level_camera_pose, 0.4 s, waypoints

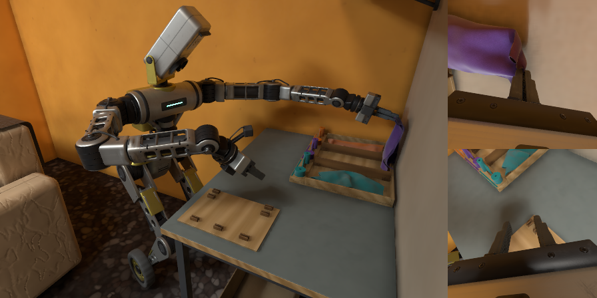R 92 422 711, 66 67 35, 47 0 -88, 42. L 636 347 976, 85 23 -47, 20 -97 -11, 3. Base. Camera 1321, 0 44 90, 100 1 0
R523606428566567535547500412042 L659587494585523453520403489003 B500500500

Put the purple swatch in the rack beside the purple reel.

L638606505568564464556423470006
